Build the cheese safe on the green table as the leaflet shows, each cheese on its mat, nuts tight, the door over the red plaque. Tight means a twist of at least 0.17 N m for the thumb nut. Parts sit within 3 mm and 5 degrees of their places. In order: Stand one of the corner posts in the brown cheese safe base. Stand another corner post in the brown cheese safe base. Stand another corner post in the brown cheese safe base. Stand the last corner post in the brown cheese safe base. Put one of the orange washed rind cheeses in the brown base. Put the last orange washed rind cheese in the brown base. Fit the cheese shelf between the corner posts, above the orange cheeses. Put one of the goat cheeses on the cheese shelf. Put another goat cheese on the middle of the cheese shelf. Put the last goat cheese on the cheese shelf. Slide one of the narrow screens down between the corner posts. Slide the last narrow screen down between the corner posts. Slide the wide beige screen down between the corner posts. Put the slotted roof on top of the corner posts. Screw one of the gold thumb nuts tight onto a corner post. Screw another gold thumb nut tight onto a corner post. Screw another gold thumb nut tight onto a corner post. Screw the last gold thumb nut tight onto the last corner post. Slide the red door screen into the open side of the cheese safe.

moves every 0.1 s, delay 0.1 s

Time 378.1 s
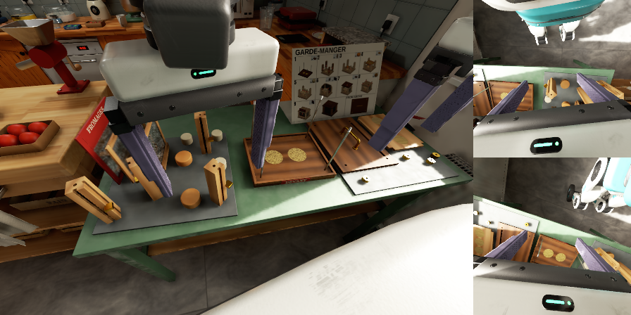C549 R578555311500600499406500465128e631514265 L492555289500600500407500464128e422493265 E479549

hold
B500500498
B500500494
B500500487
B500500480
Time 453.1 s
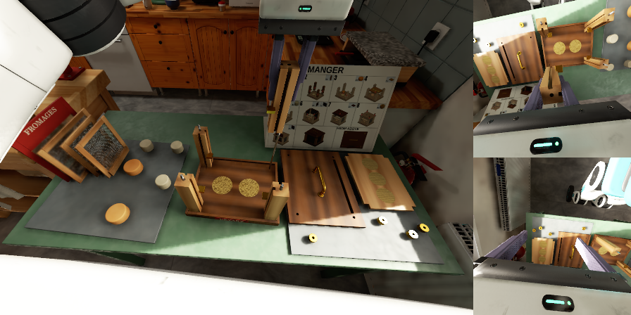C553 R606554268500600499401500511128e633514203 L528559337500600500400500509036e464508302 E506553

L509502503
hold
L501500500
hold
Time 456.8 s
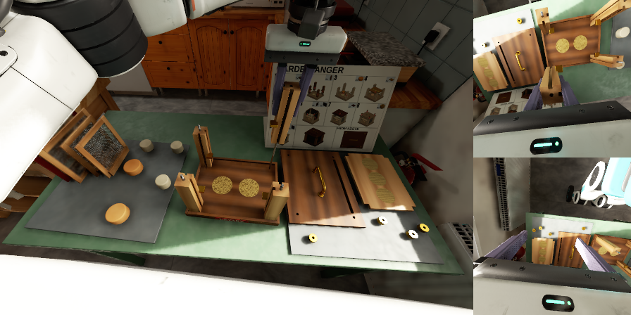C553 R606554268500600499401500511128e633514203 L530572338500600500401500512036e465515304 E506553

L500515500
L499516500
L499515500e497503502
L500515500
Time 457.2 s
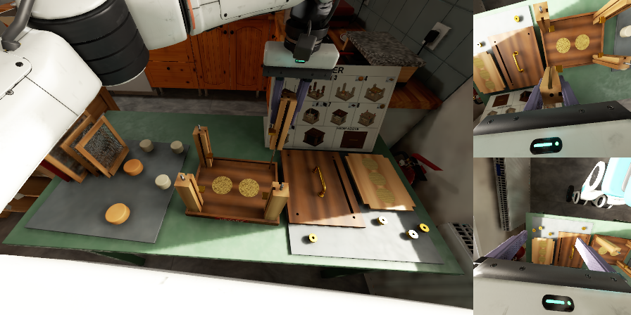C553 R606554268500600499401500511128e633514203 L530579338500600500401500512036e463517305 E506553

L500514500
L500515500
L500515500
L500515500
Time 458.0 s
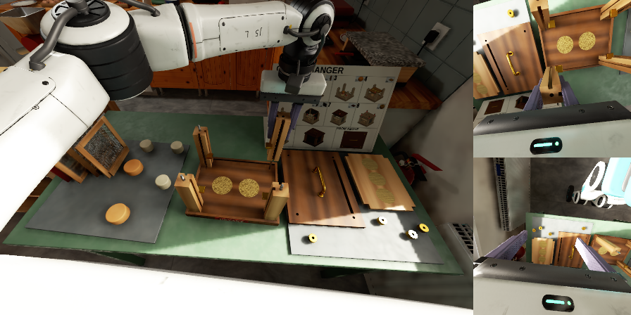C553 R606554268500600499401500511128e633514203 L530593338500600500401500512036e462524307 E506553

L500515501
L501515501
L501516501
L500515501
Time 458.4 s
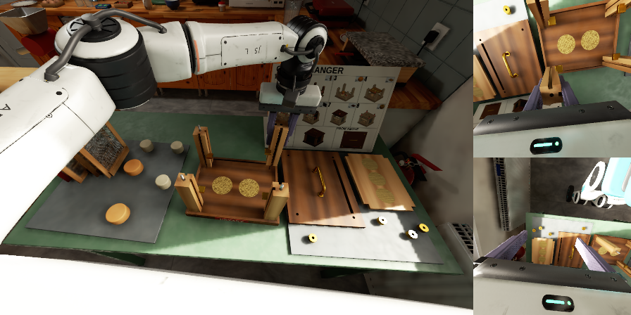C553 R606554268500600499401500511128e633514203 L531600338500600500401500512036e463527307 E506553

L500515501
L501514501
L501512501
L500510500
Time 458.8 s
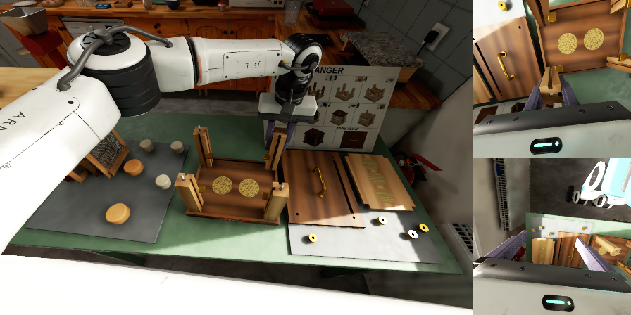C553 R606554268500600499401500511128e633514203 L531606338500600500401500512036e463531308 E506553

L500507500
L500505500
L500505501
L500505501
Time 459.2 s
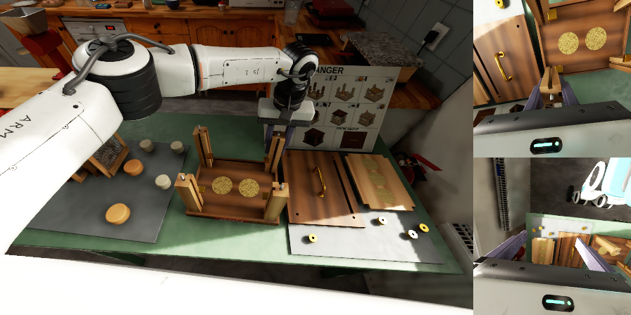C553 R606554268500600499401500511128e633514203 L531608338500600500401500512036e463532307 E506553

L500504501
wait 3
L500502501500500500520
hold
hold
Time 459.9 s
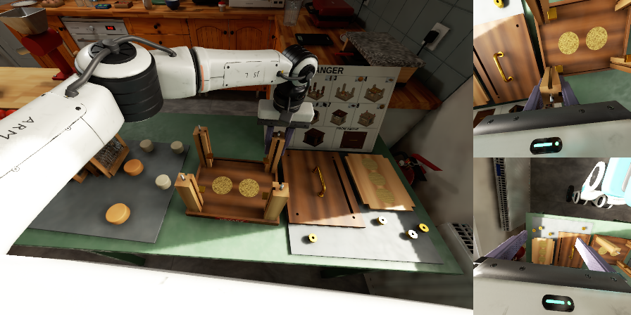C553 R606554268500600499401500511128e633514203 L531609338500600500401500512036e463533308 E506553

hold
hold
hold
hold
hold
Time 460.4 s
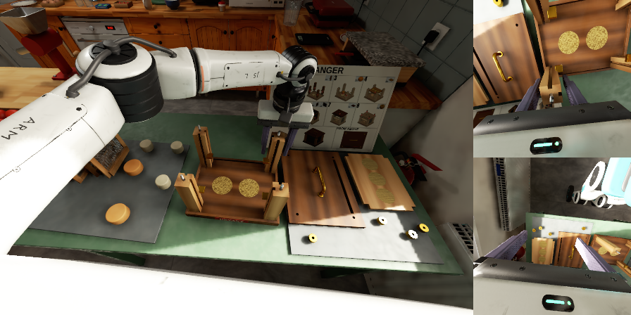C553 R606554268500600499401500511128e633514203 L531610338500600500401500512056e463533307 E506553

L500497500
L500493500
L500485500
L499478500
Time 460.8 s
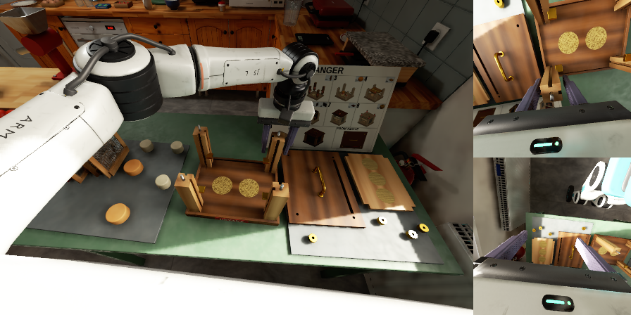C553 R606554268500600499401500511128e633514203 L531606338500600500401500512056e463531307 E506553

L500470500
L500465500
L501460500
L499458500500499500504
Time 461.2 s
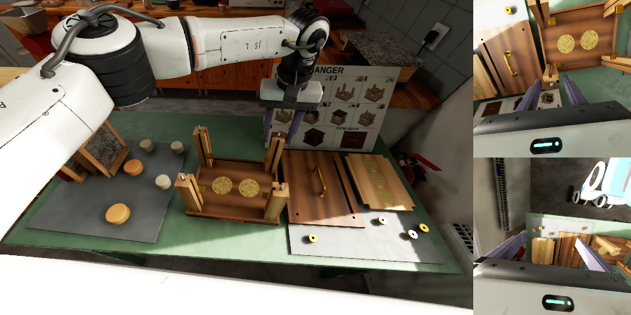C553 R606554268500600499401500511128e633514203 L531591338500600500401500512056e463523307 E506553

L493459497500497500500
L484463495500494500500
L472476492499490500500
L462489490499486500506
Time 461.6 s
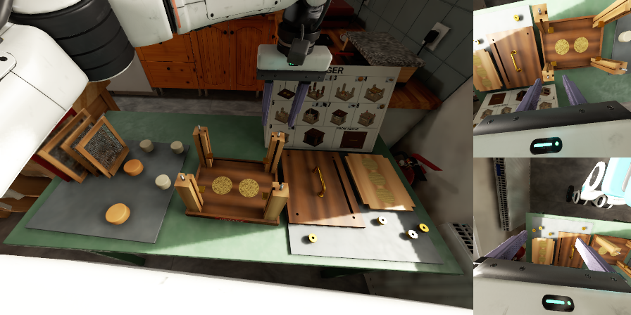C553 R606554268500600499401500511128e633514203 L524576336500600501400500503060e455515307 E506553

L458497488499484500500
L458501487499484500500e454493500
L458503487499484501500
L457502487499483501504
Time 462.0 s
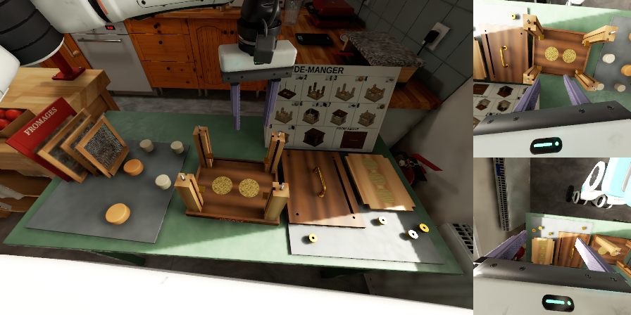C553 R606554268500600499401500511128e633514203 L505575331500600501402500479062e434512308 E506553

L457502487499483500500
L457501488499484500503
L457501488499484501500
L458502487499484501500
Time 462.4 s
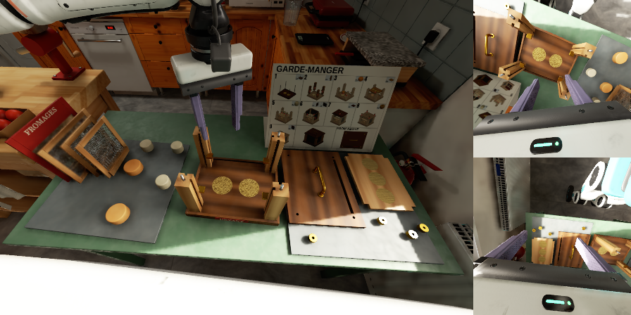C553 R606554268500600499401500511128e633514203 L487576326500600501411500455069e415512303 E506553

L458502486499484501500
L457502487499484500504e461501479
L457504487500484500500
L458506487500484501500
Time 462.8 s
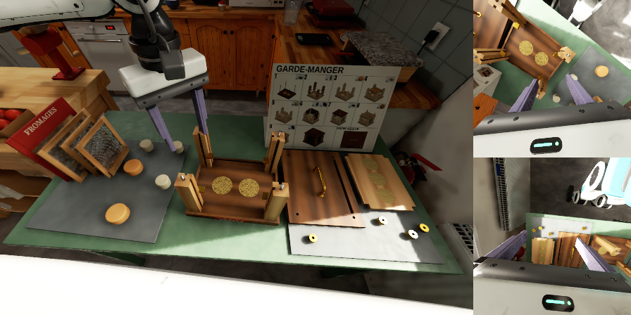C553 R606554268500600499401500511128e633514203 L468577320501600501424501434073e397513294 E506553

L459509487499484501500
L460511487499485500504
L460513486499485500500
L461515485499485501500
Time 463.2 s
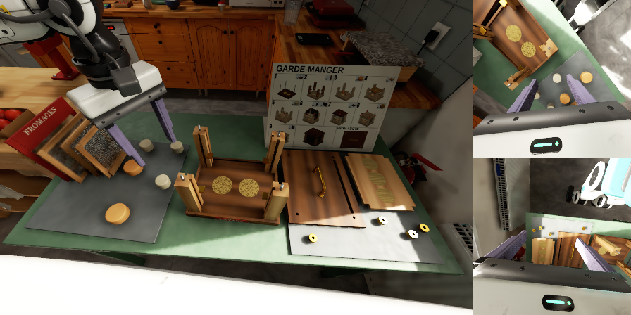C553 R606554268500600499401500511128e633514203 L450581314501600500442501418077e382518282 E506553

L464519484499486501500
L465521484500486501500
L466522484500487501500
L466523484500487500504
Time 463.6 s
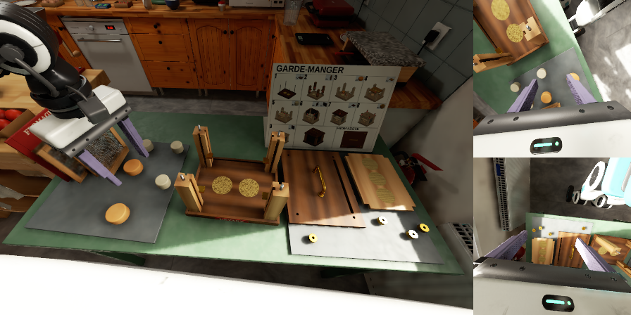C553 R606554268500600499401500511128e633514203 L435590307500600500461500408077e371526267 E506553

L467523484500487500500
L468524485499488501500
L472526486499490501500
L477529488500491500500
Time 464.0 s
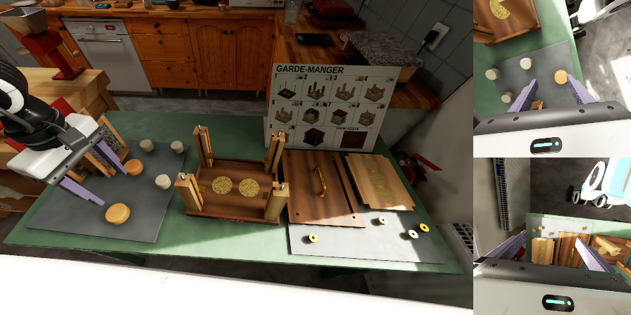C553 R606554268500600499401500511128e633514203 L421601301500600500478500402081e364533251 E506553

L481530490500492500500
L484530492500494501500
L488531495500496501500
L492531497500497500500
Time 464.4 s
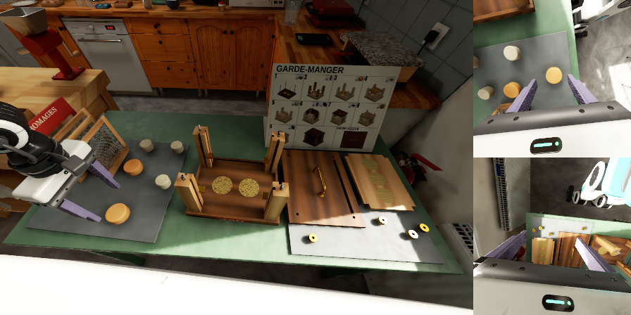C553 R606554268500600499401500511128e633514203 L414615297500600500487500401081e363536243 E506553

L496530498500498500504
L498528499
L499526500
L500522500
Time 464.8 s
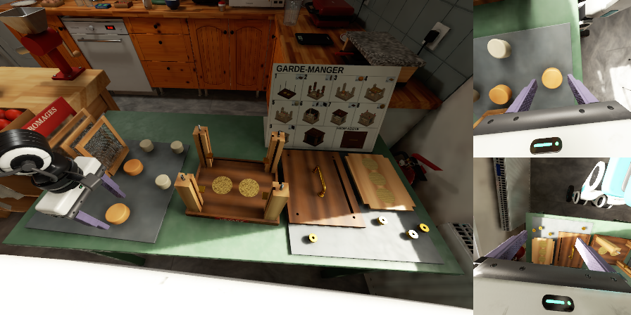C553 R606554268500600499401500511128e633514203 L413628297500600499489499401081e363536246 E506553

L500515500501500500504
L500509500501500500497
L500505500
hold
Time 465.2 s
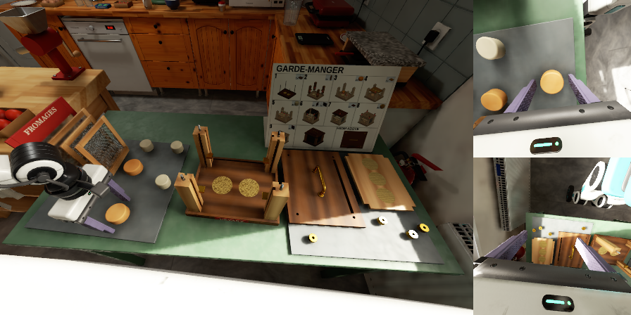C553 R606554268500600499401500511128e633514203 L412632297500600500489500401082e364537247 E506553

hold
L500499500500500500497
hold
L500500500500500500497
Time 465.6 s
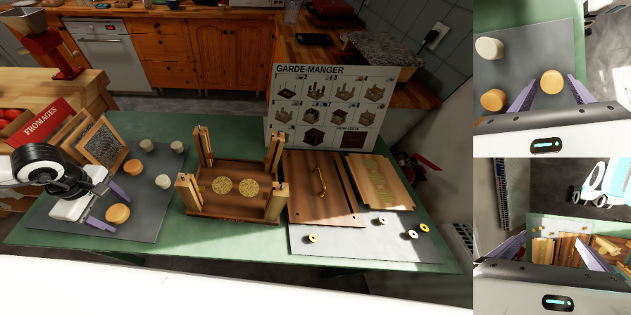C553 R606554268500600499401500511128e633514203 L413632297500600500489500401079e364537247 E506553

hold
L500500500500500500497
hold
L500500500500500500497
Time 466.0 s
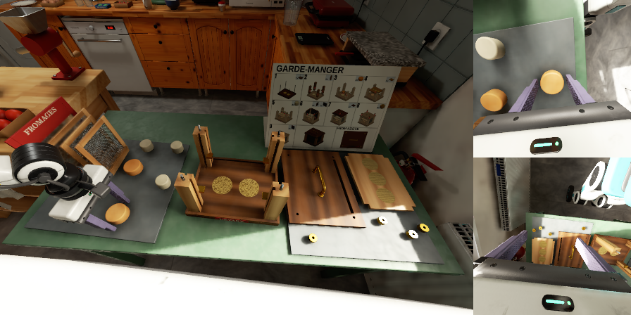C553 R606554268500600499401500511128e633514203 L413632297500600500489500401073e364537247 E506553

hold
L500500500500500500497
hold
L500500500500500500497
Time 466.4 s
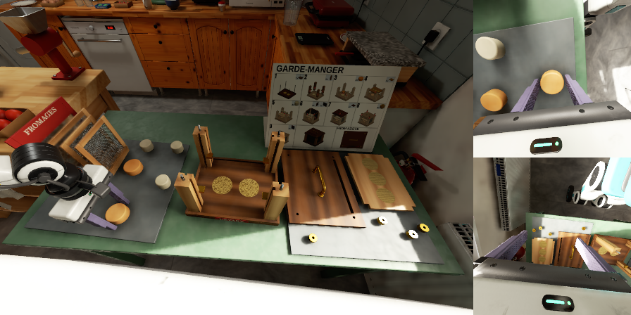C553 R606554268500600499401500511128e633514203 L413632297500600500489500401067e364537247 E506553

hold
L500500500500500500497
hold
L500500500500500500497
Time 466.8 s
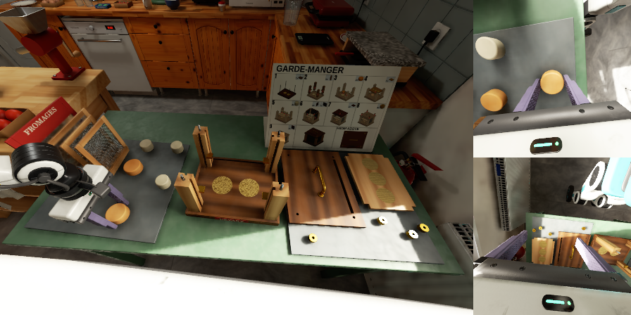C553 R606554268500600499401500511128e633514203 L413632297500600500489500401061e364537247 E506553

hold
L500500500500500500497
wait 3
L500497500
L500493500
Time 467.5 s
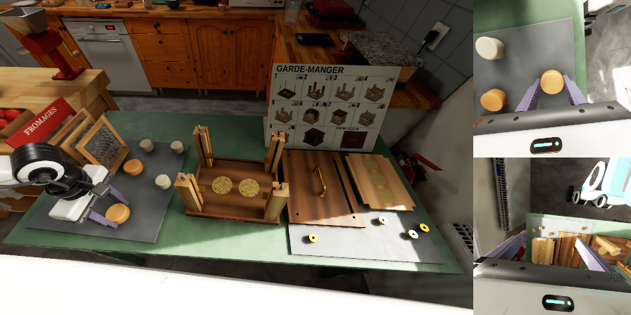C553 R606554268500600499401500511128e633514203 L412632297500600500489500401056e364537247 E506553

L501486500
L502479500
L503472502
L506467505
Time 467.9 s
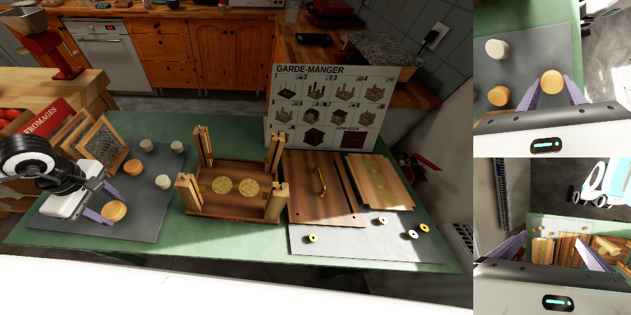C553 R606554268500600499401500511128e633514203 L413623297500600500489500401056e363536244 E506553

L513466510
L519467516
Re500500501 L524471520e508488534
L527475522
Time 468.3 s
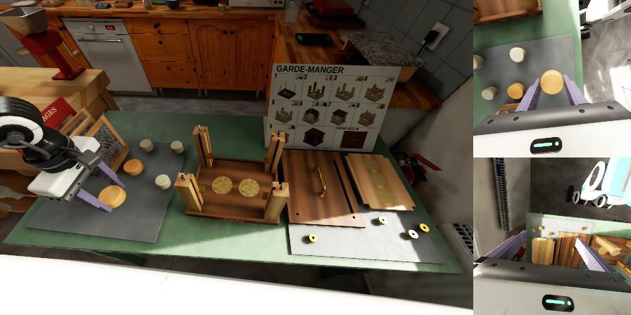C553 R606554268500600499401500511128e633514203 L421609303500600500489500401056e365533254 E506553

L528476524500500500500
L529478523
L529477524
L530476524
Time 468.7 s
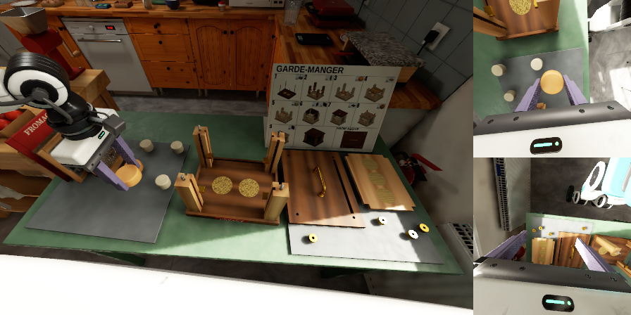C553 R606554268500600499401500511128e633514203 L434599314499600500489500401056e372527271 E506553

L533478522
L536481520
L538484516
L540487512e529486528
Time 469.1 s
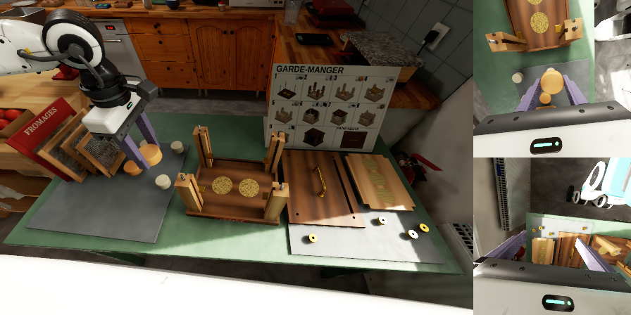C553 R606554268500600499401500511128e633514203 L449590322499600500489499401056e384521285 E506553

L541491507e530487525
Re499497499 L542493502e530490523
L542496499500500499500e531493521
L543498497e532493520
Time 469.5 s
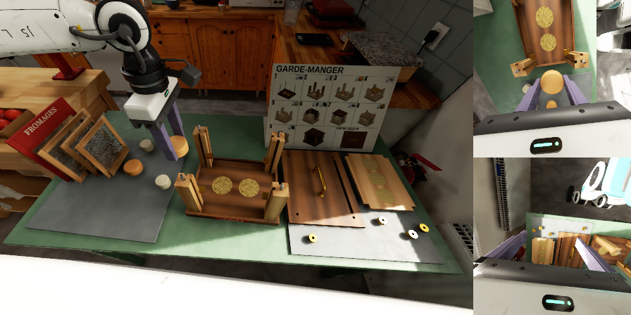C553 R606554268500600499401500511128e633513203 L468587324500600499489499401056e398516296 E506553

L543499496e534495519
L543499496e535495517
L543500495e537497515
L543500494e538497513
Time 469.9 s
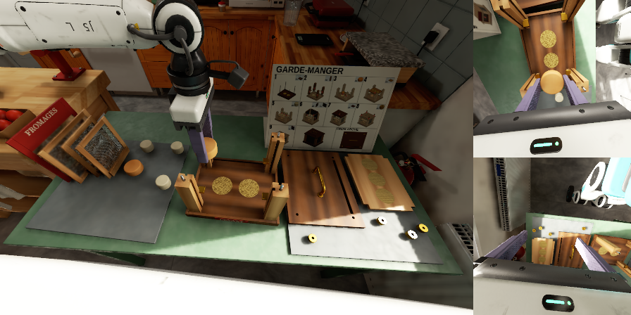C553 R606554268500600499401500511128e633514203 L487587321500600499489499401056e414514304 E506553

L543503494
L541506496
L536512497
L530518498
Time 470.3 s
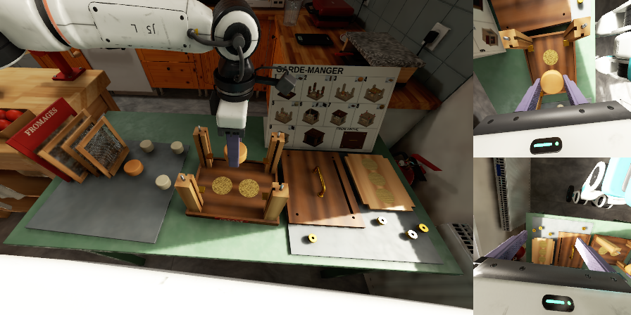C553 R606554268500600499401500511128e633514203 L505590319500600499489499401056e430515308 E506553

L522523498
L514526498
L508527499
L504526499
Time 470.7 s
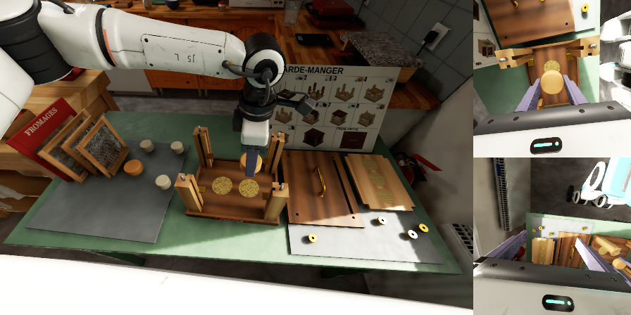C553 R606554268500600499401500511128e633514203 L512601318500600499489499401056e438521310 E506553

L502525500
L501526500
L500526500
L500526500
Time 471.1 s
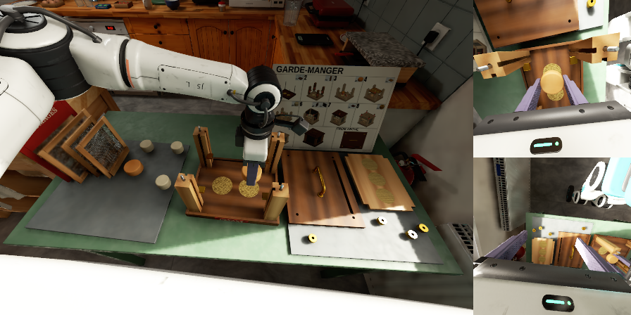C553 R606554268500600499401500511128e633514203 L512613318500600499489499401056e439527311 E506553

L500525500
L500525500e504511501
L500523500e504509500
L500522499
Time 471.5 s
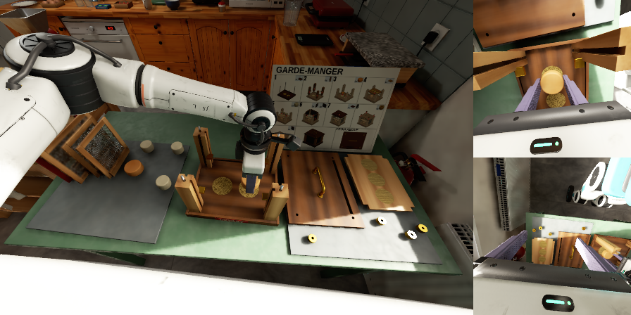C553 R606555268500600499401500511128e633514203 L512624318500600499489499401056e441533311 E506553

L500516499
L499508501
L500504500
L500501500
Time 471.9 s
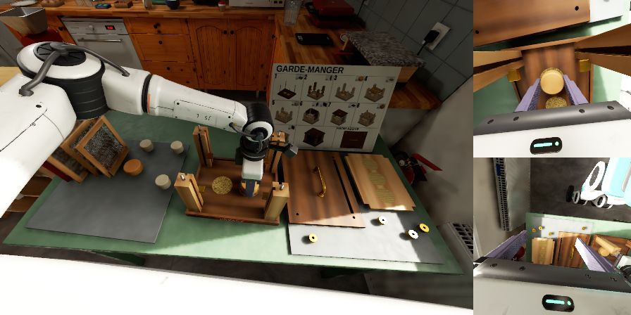C553 R606554268500600499401500511128e633514203 L512629318500600499489499401056e442535311 E506553

hold
hold
L499501501
L499502501
L499504501
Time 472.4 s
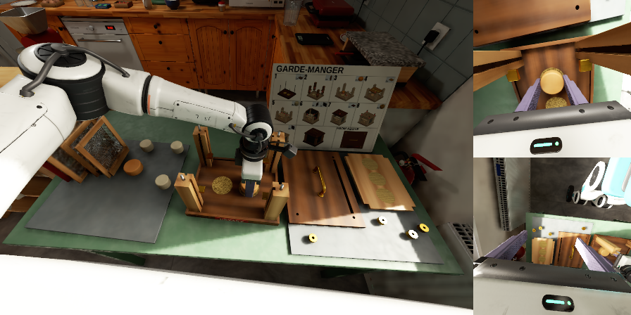C553 R606554268500600499401500511128e633514203 L512629318500600500489500401056e442535311 E506553

L499504500
L499503500
L500502500
hold
hold
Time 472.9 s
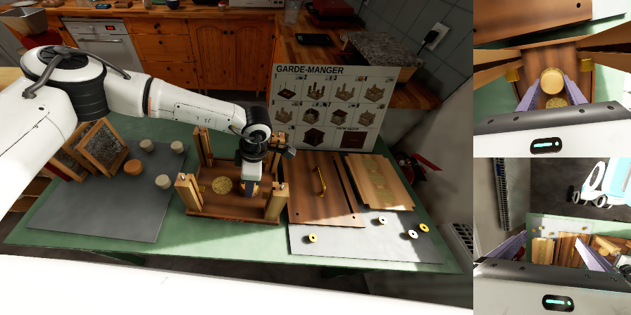C553 R606554268500600499401500511128e633514203 L512630319500600500489500401056e442535311 E506553

hold
L500503500500500500519
hold
hold
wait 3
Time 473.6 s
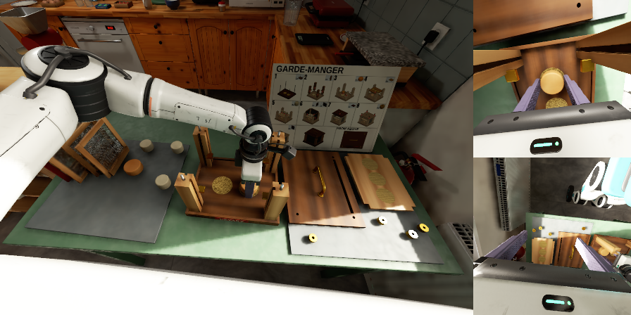C553 R606554268500600499401500511128e633514203 L512631319500600500489500401075e442536311 E506553

hold
hold
L499497500
L499492500
L500485500
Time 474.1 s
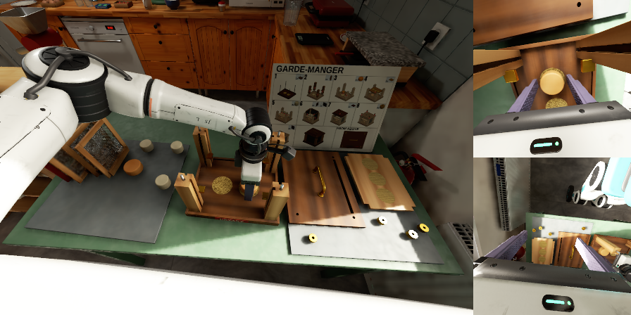C553 R606554268500600499401500511128e633514203 L512630319500600500489500401075e441535311 E506553

L500479499
L500471500
L500464500
L501457500
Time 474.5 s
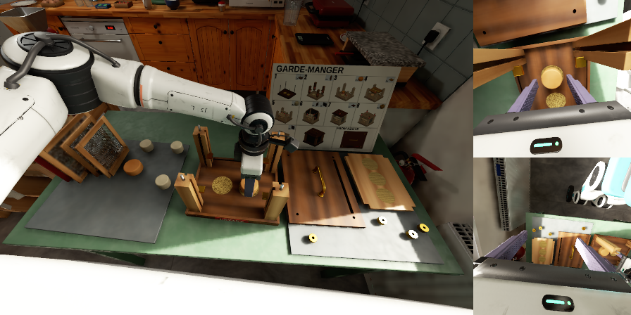C553 R606554268500600499401500511128e633514203 L512619319500600500489500401075e439528311 E506553

L499455500
L494456501
L488458502499500500504
L478465503
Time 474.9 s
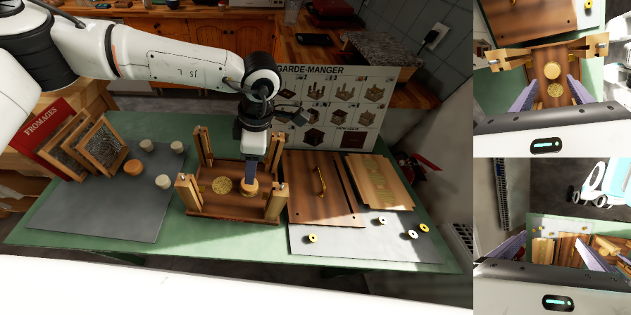C553 R606554268500600499401500511128e633514203 L510600319500600500489500401075e434519309 E506553

L469473504e472484493
L462484504
L457493504
L455499505
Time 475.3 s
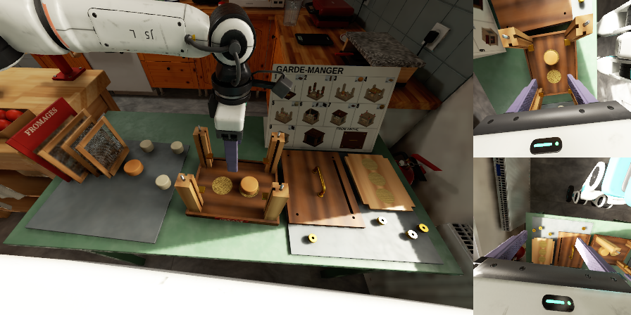C553 R606554268500600499401500511128e633514203 L496590321501600500489500401079e419515306 E506553

L456500505500500501500
L455500504
L455500503
L455501504e466503480
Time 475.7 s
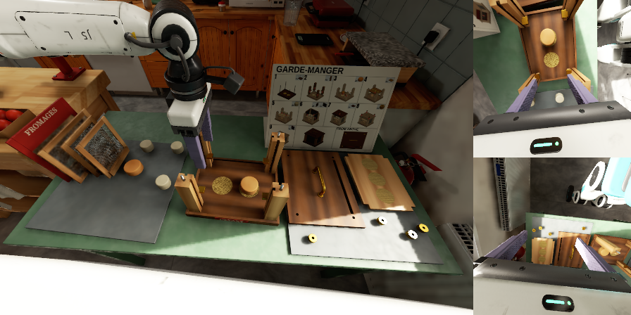C553 R606554268500600499401500511128e633514203 L476590323501600500489500401079e401517299 E506553

L456501506e469503479
L457502507e471505479
L457503507
L457504508
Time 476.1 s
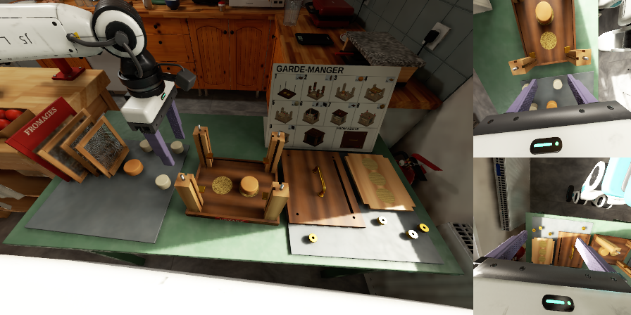C553 R606554268500600499401500511128e633514203 L456590325501600500489500401079e388519289 E506553

L458506510
L458507512
L457507513
L457508513
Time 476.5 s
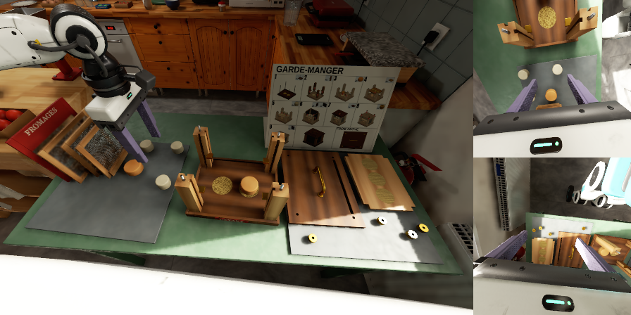C553 R606554268500600499401500511128e633514203 L438593330500600499489499401079e379524281 E506553

L458509512
L462513512
L465518512e494504491
L471524511
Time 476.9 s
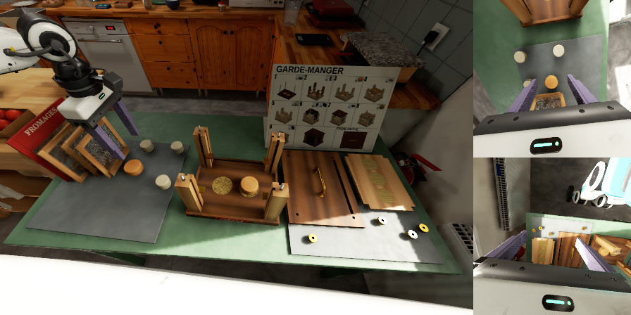C553 R606554268500600499401500511128e633514203 L420598336500600499489499401079e375527275 E506553

L478526509
L485529506
L489531503
L494531501
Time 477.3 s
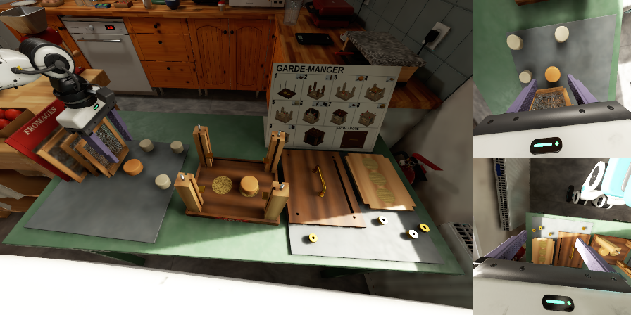C553 R606553268500600499401500511128e633513203 L411609339500600499489499401079e375530275 E506553

L498530500
L499529500
L499528500
L500526500
